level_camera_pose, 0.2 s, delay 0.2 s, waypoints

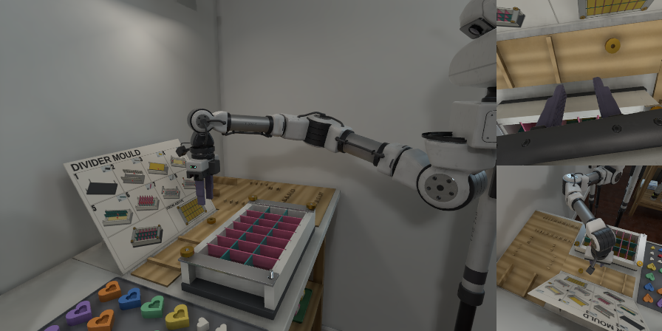R -132 278 746, 0 100 -1, 32 1 95, 40. Base. Camera 397, -1 24 97, 100 3 0
R467569437500600499532501595040 B500500500

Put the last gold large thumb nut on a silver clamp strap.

R467570447500600500501500600044
